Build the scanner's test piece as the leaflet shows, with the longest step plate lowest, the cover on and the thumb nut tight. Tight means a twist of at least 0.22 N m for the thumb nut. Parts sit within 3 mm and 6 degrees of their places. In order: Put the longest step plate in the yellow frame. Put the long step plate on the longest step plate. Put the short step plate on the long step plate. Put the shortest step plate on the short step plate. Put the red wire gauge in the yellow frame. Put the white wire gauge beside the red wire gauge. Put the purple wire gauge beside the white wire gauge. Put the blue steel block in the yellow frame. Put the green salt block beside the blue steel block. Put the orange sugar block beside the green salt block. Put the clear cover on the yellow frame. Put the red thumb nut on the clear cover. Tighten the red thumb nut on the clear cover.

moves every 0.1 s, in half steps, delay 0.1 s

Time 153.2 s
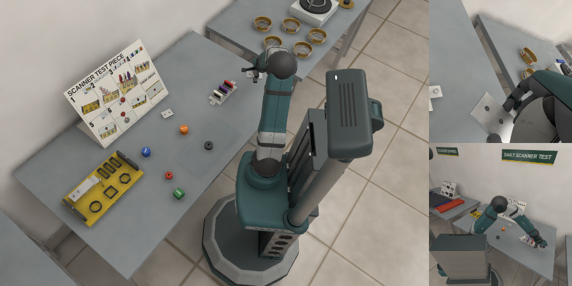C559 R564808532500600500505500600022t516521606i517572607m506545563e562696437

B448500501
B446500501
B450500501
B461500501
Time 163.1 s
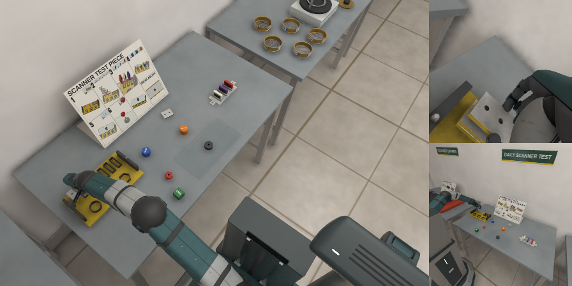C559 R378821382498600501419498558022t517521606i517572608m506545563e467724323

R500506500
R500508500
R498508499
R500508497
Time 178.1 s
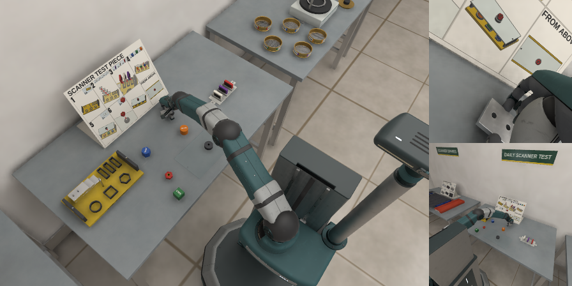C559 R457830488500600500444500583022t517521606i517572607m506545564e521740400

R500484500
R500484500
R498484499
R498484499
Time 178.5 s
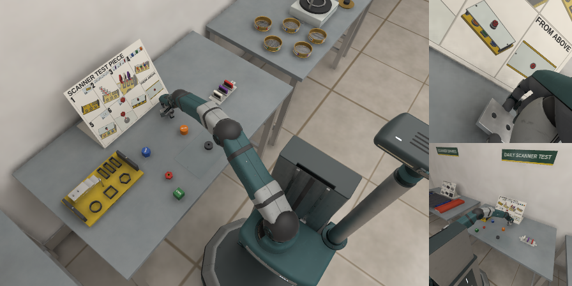C559 R457827488500600500444500583022t517521606i517572607m506545564e522738400

R501482498
R501484498
R500486500
R499488502
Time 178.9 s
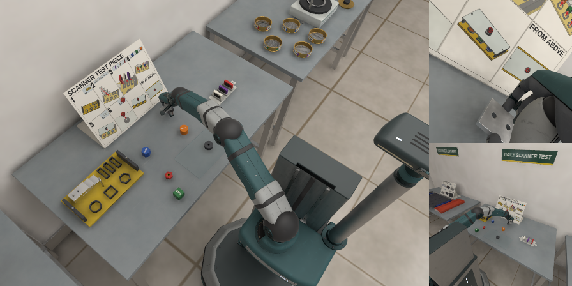C559 R457824488500600500444500583022t517521606i517572607m506545564e522736399

R499488502
R500490500
R501492498
hold
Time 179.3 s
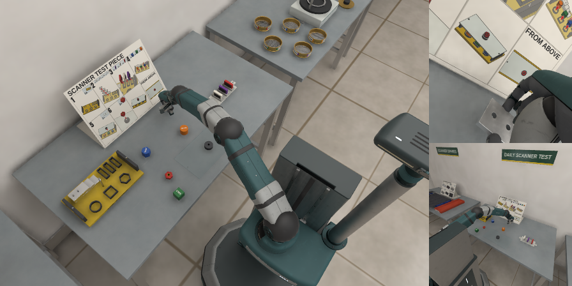C559 R457821488500600500444500583022t517521606i517572607m506545564e522735399

R500498500
hold
hold
R497498495500498500500
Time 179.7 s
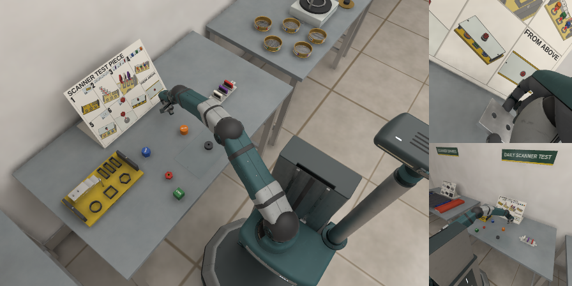C559 R457821488500600500444500583022t517521606i517572607m506545564e522735399

R494498492
R487496487500496500500
R481494482500496500500
R476492475500496500500
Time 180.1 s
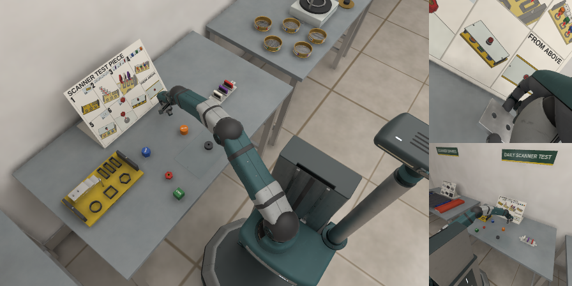C559 R455820486500600500443500582022t517521606i517572607m506545564e522734398

R473490470500494500500
R466488462500492500500
R461488456500492500500
R458486450500490500500
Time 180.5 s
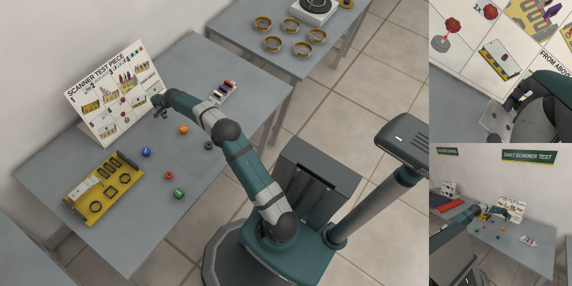C559 R449818479500600500439500579022t517521606i517572607m506545564e520732395

R456484446500490500500
R456482443500490500500
R456484440500488500500
R458484440498488499500
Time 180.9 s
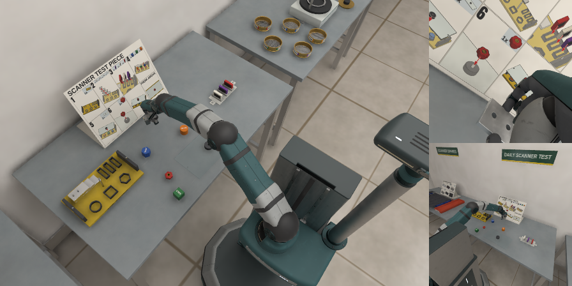C559 R440815468500600500433500574022t517521606i517572607m506545564e516728390

R458484440498490499500
R457484439500490500500
R458486440500490500500
R464486442500490500500
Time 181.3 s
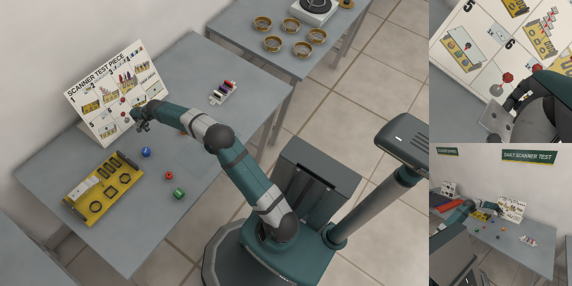C559 R431812455500600500427500568022t517521606i517572607m506545564e514724384

R470488445500490500500
R476488454500492500500
R479488462500494500500
R484490469500494500500
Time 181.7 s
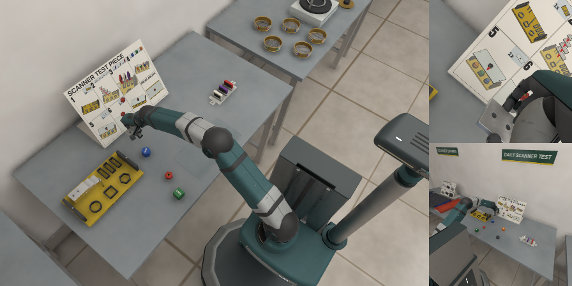C559 R425809445500600500423500563022t517521606i517572607m506545564e512721379

R487492474
R491494480500498500500
R493496486498498499500
R495498493
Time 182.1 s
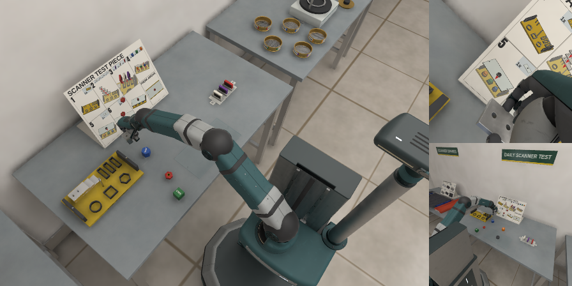C559 R423808440500600500421500561022t517521606i517572607m506545564e511719376

hold
hold
hold
B503500500
B511500500
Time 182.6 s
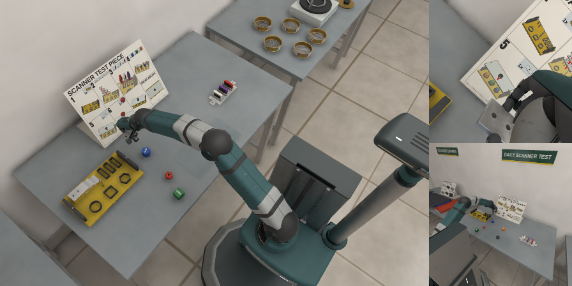C559 R422808440501600499421501561022t517521606i517572607m506545564e511719376

R500500497 B522500500
R498500496502500501500 B534500500
B545500500
B554500501
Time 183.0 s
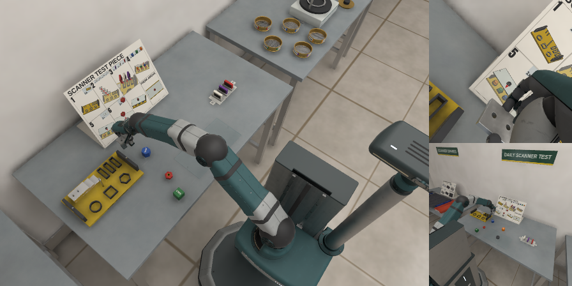C559 R417808433500600500421500561022t517521606i517572607m506545564e506719369

B559500501
B563500501
B566500500
B566500500
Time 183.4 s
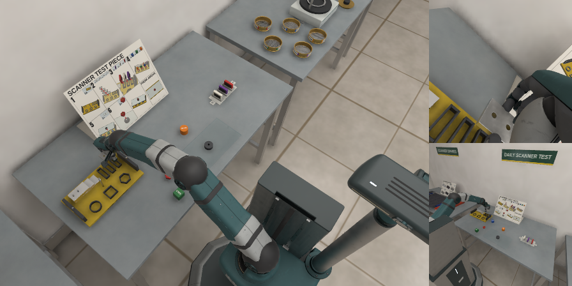C559 R402808413500600500421500561022t517521606i517572607m506545564e491719349

B563500500
B558500501
Rt499504499 B551500501
B542500501
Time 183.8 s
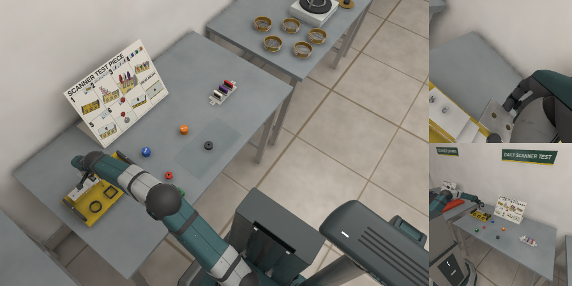C559 R385808391500600500420500561022t517521606i517572607m506545564e474719328

B532500500
B520500500
B508500500
hold
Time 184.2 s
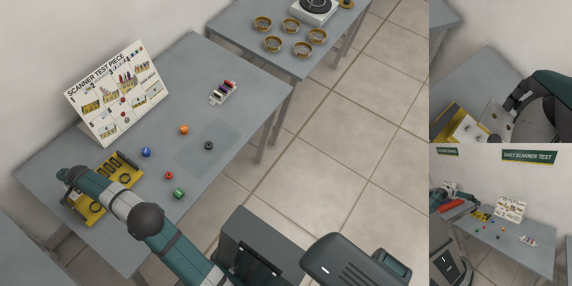C559 R376808379500600500420500561022t516521606i517572607m506545564e466719316

hold
R500500500 B500500500
R498504499
R502508501
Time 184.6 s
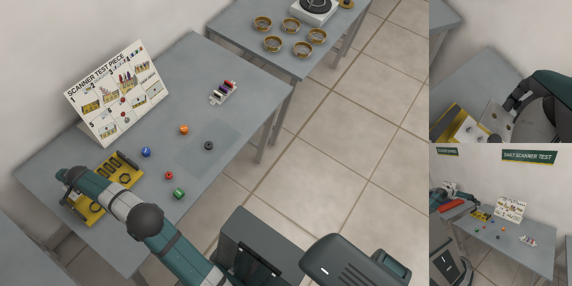C559 R376808379500600500420500561022t516522606i517572607m506545564e465719316

R502512501
R502516501
R500522500
R500528500
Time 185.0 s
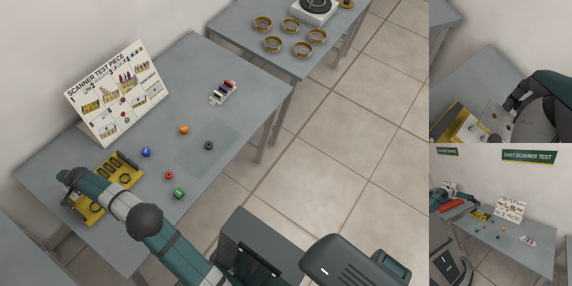C559 R376810379500600500420500561022t516522606i517572607m506545564e465720316

R501530498
R503528500
R502522501502500501500
R500516500
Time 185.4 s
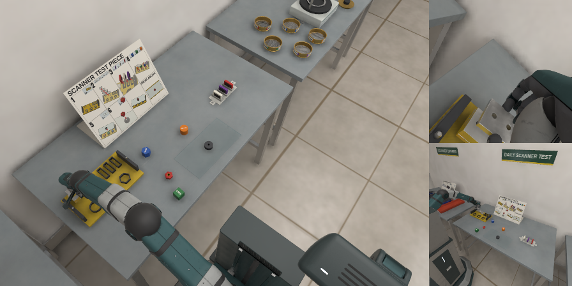C559 R377817379500600500420500561022t516522606i517572607m506545564e464722317

R500512500
R500506500
hold
hold
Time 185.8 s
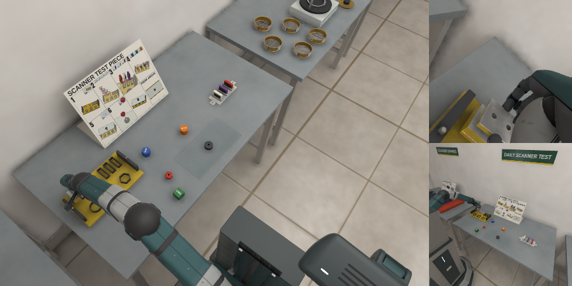C559 R376819379500600500420499561022t516522606i517572607m506545564e463724318

hold
R500500497
R498502496
hold
R500504500
R500504500
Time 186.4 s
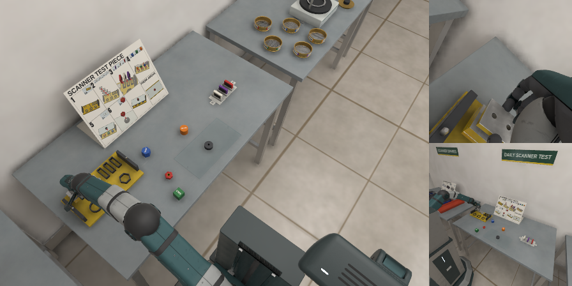C559 R376820379500600500420499560022t516522606i517572607m506545564e463724318

R500504500
R498502499
R498502499
R500502500
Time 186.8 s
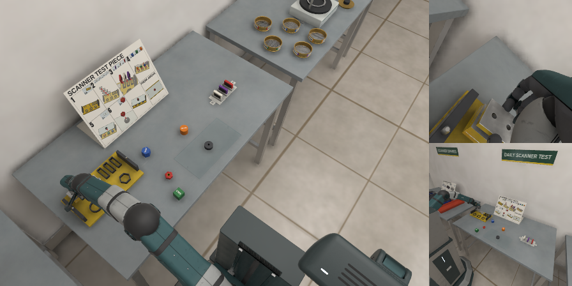C559 R376820379499600500420499560022t516522606i517572607m506545564e463724318

R500504500
R500504500
R500504500
R500506500
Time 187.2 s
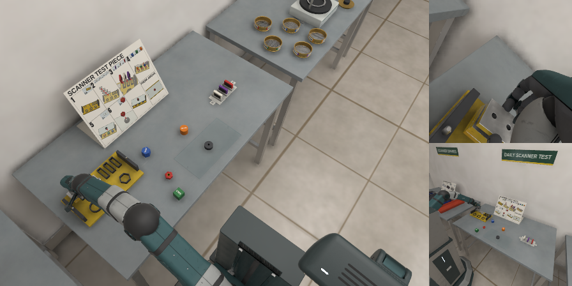C559 R376821379499600500420499560022t516521606i517572607m506545564e462725318

R500508500
R500506500
R500504500
hold
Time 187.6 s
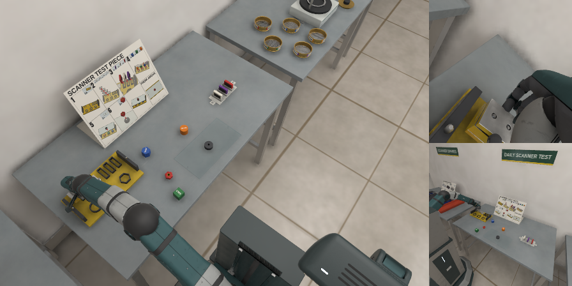C559 R376823379499600500420499560022t516521606i517572607m506545564e462725318

R500502500
R500502500
R500504500
hold
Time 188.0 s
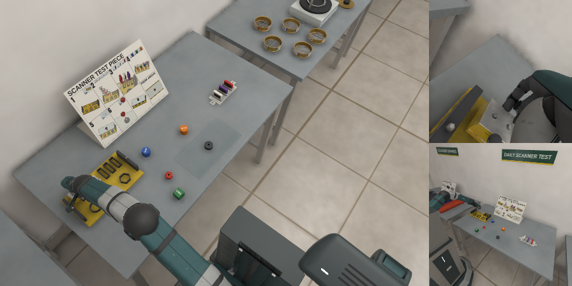C559 R376823379500600500420499560022t516522606i517572607m506545564e462726318

R500502500
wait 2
Rt500502500i500498500
Rt500500501i500499500
Rt500498500i500502500
Rt499496500i500504500
Rt499495500i500505500
R498498499500500500500i499504500
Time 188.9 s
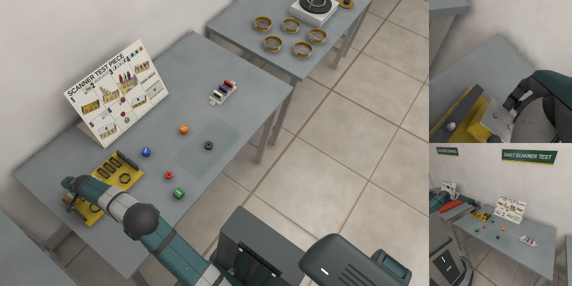C559 R376824379500600500420499560025t515520606i517574607m506545564e462726318

Rt500498501m500499505
Rt501499500m500499507
Rm500499507
R502500501m500500506
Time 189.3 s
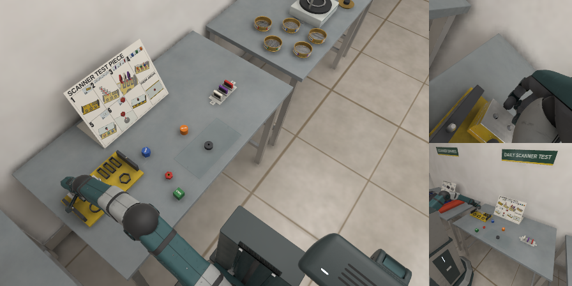C559 R376824379500600500420499560030t515516607i516578607m506544568e462726318

R503498500
hold
R500492500m500500501
R500480500
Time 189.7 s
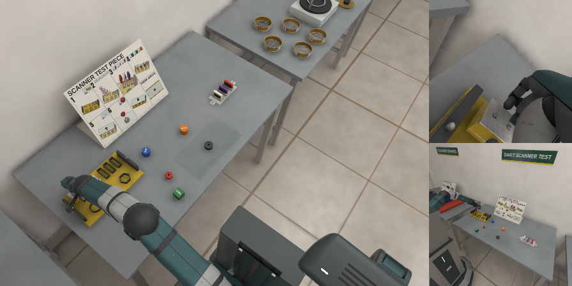C559 R376823379500600500420499560030t516516607i516578607m506544574e462725318

R500458500
R500434497498500499500
R510432488
R533452473
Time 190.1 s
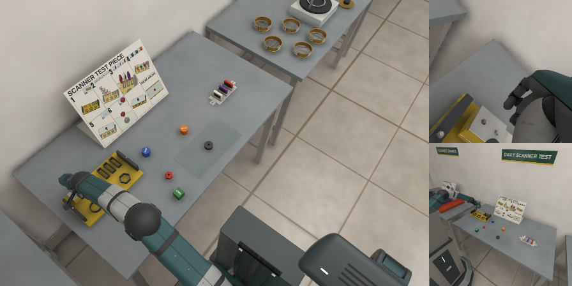C559 R376815379500600500420500561030t516516607i516578607m506544574e464721317

R553472458
R566486448
R571496445
R571502447
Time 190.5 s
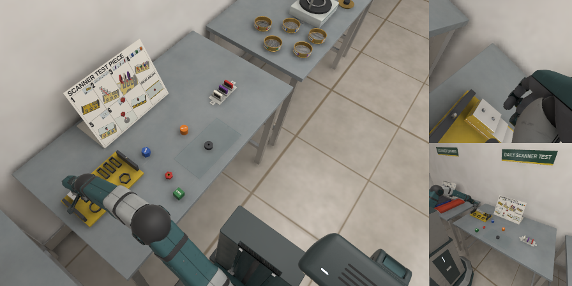C559 R386808371499600500420499560030t516516607i516578607m506544574e472709311

R560502456
R544502469
R527500483
hold
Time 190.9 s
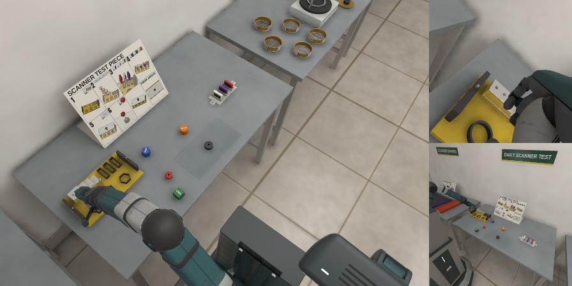C559 R399808361499600500420499560030t516516607i516578607m506544574e479701305

hold
hold
hold
hold
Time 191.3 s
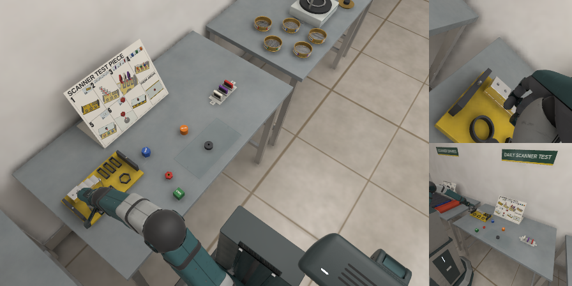C559 R400808360500600500420500561030t516516607i516578607m506544574e480700304

B498500500
B493500500
B487500500
R502500501 B481500500
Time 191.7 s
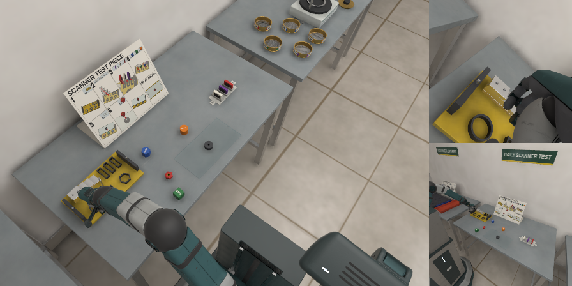C559 R401808362500600500420500560030t516516607i516578607m506544574e481700305

B475500500
B470500500
B465500500
B460500500
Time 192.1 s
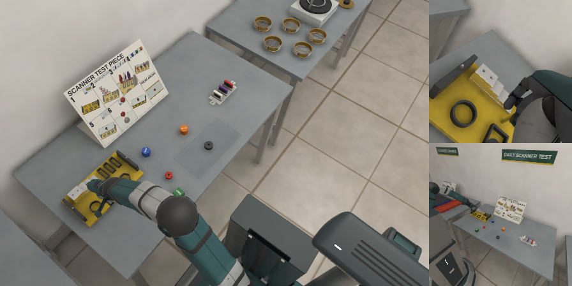C559 R408808371500600500420500561030t516516607i516578607m506544574e487700313

B456500500
B451500499
B447500499
B443500500
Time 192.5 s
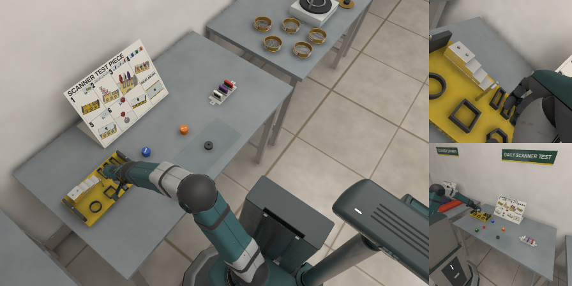C559 R420808387500600500420500561030t516516607i516578607m506544574e498700328

B440500500
B437500500
B434500499
B431500499
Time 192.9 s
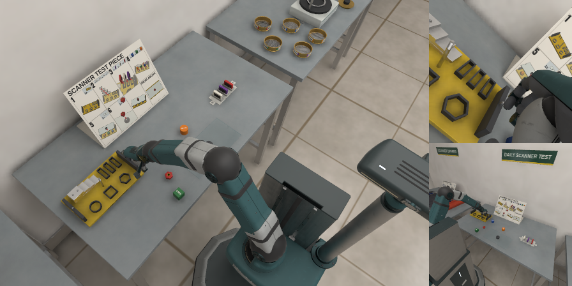C559 R436808408500600500420500561030t516516607i516578607m506544574e514700349

B429500500
B427500500
B426500500
B425500499
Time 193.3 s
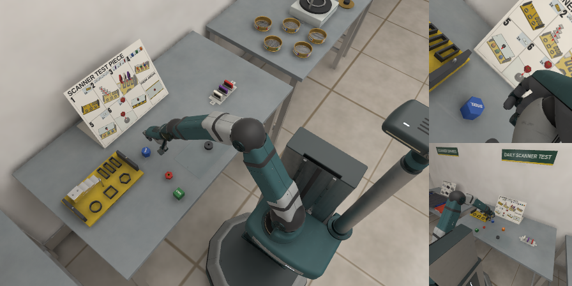C559 R455808433500600500421500561030t516516607i516578607m506544574e532700373

B425500499
B425500500
B426500500
B426500500
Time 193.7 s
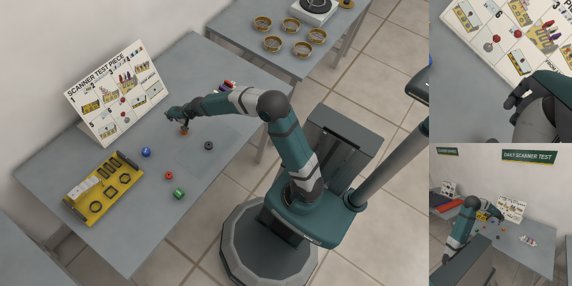C559 R475808459500600500421500561030t516516607i516578607m506544574e552700399

B428500499
B429500499
B431500500
B433500500
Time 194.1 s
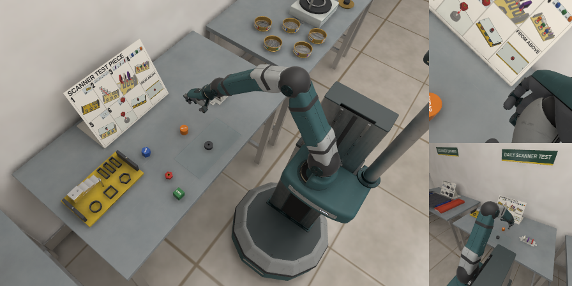C559 R494808484500600500421500561030t516516607i516578607m506544574e571700424

B437500500
B441500499
B443500500
B447500500
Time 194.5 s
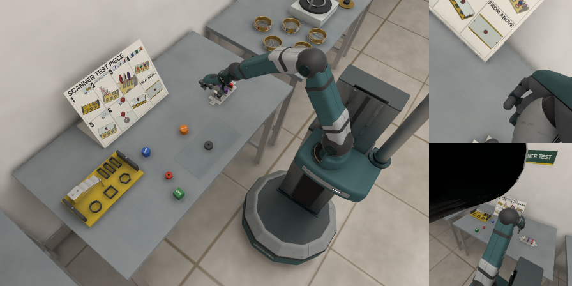C559 R510808505500600500421500561030t516516607i516578607m506544574e588700446

B451500500
B456500499
B461500500
B466500500
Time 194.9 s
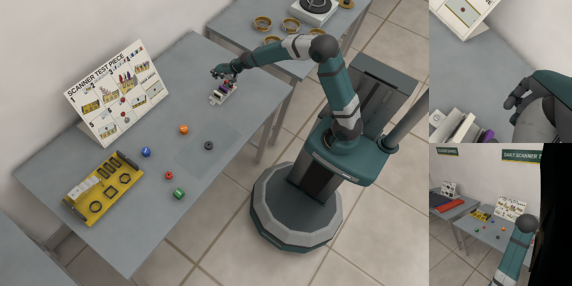C559 R523808522500600500421500561030t516516607i516578607m506544574e601700463

B471500500
B476500500
B482500500
B487500500
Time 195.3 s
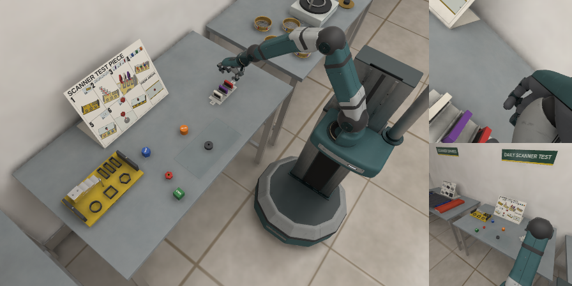C559 R530808531500600500421500561030t516516607i516578607m506544574e609700473

B492500500
hold
hold
hold
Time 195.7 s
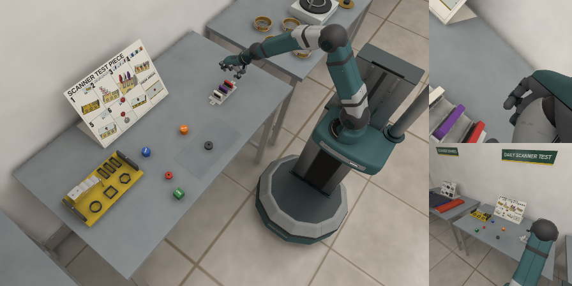C559 R532808533500600500421500561030t516516607i516578607m506544574e611700477

Rt500499500i500501501
Rt501497506i499505508
Rt502489514i499515516
Rt500480516i499522515
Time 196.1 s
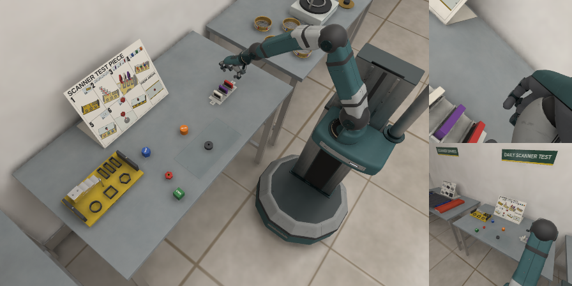C559 R531808533500600500421500561034t516514610i515582613m506544574e611700477

Rt499477510i501518508
Ri501508502
Rt500491499i501504499
Rt499496499i500503499
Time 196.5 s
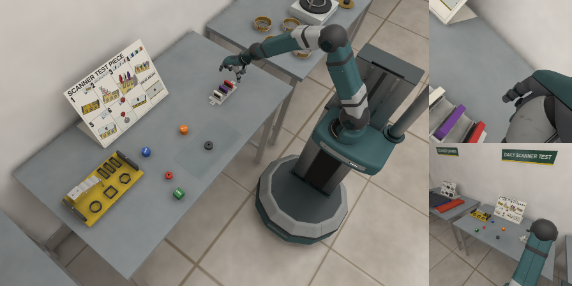C559 R531808533500600500421500561068t516491623i515603625m506544574e611700476

Rt499498500
hold
Rt500502501i500499501
R500502500t500517502i500488501
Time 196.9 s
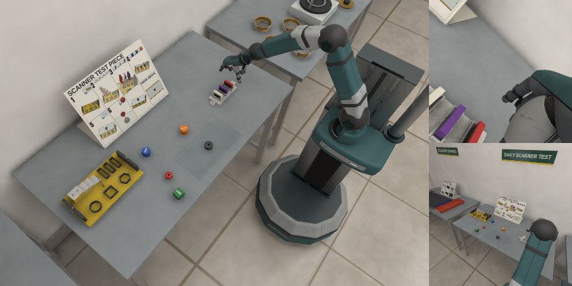C559 R531808533500600500421500561071t515488623i515603625m506544574e611700476

R500506500t500516501
R502514501i500488500
R503520503t500507499i500497499
R503524503i500497500
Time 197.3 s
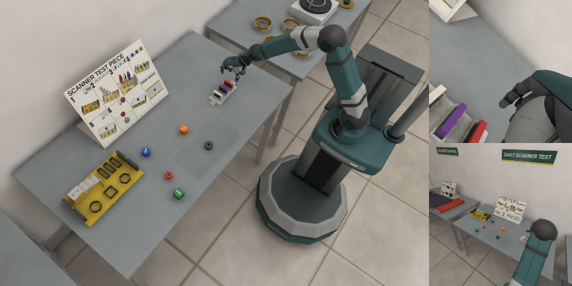C559 R532810533500600500421500561048t515504624i515589626m506544574e610700477

R502526501t500506500i500497500
R502522501t500501500i500498500
R500516503
R502510501
